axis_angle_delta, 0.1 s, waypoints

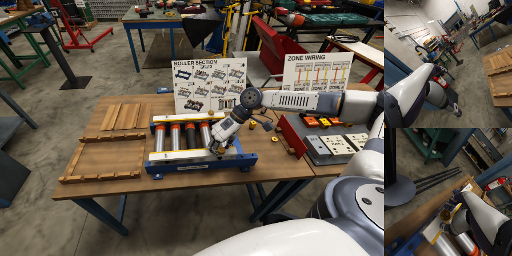R 411 -313 137, 0 0 -100, 2 100 0, 39, tips 15 20 125, 24 74 125, 7 74 125, -10 40 66, -21 39 60. L 440 395 484, 42 0 -91, -91 0 -42, 96, tips 15 12 123, 21 -106 124, 4 -106 125, -13 -107 122, -28 -104 102. Base. Camera 121 -37 658, 61 -31 -72, -45 -89 0

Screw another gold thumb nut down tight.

right position: 0.0 0.1 0.0; rotation: 0.00 0.00 1.00 51.5; gripper: 3.9; thumb: 0.0 -0.1 0.0; index: 0.0 -0.1 0.0; ring: 0.0 0.0 0.0; little: 0.0 0.0 0.0
left position: 0.1 0.0 0.0; rotation: 0.21 0.98 0.08 0.2
base: 0.0 0.1 0.0
